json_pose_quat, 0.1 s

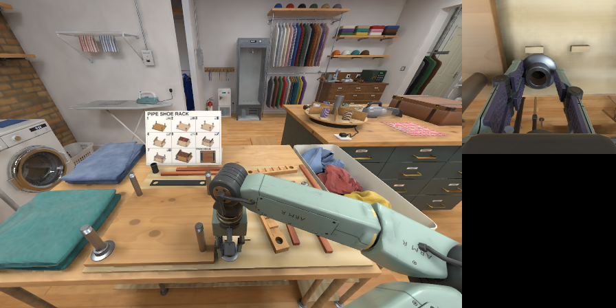R 475 -101 40, 0 0 -100, -31 -95 0, 42. Base. Camera 241 -28 510, 81 -26 -52, -31 -95 0
{"arm": {"position": [0.475, -0.101, 0.040], "rotation": [0.001, 0.987, -0.159, -0.001], "gripper": 0.042}, "base": [0.000, 0.000, 0.000]}

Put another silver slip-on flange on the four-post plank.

{"arm": {"position": [0.475, -0.101, 0.041], "gripper": 0.006}}
